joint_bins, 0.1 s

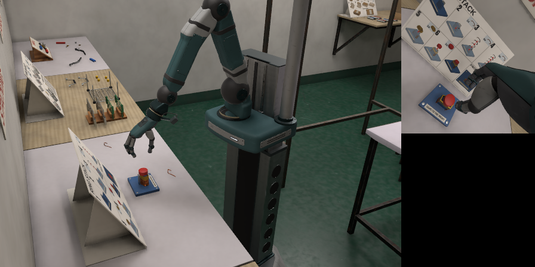R joints 14 11 143 -11 -1, 456 -82 156, 0 -1 -100, 97 -23 0, 48, tips 15 15 124, 21 78 125, 4 79 125. Torso joints 705. Base. Camera 1105 1023 916, -57 -67 -47, -77 64 2

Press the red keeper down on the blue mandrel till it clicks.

128 123 127 134 128 127 128 128 128 128 128 128 128 128 128 128 128 128 128
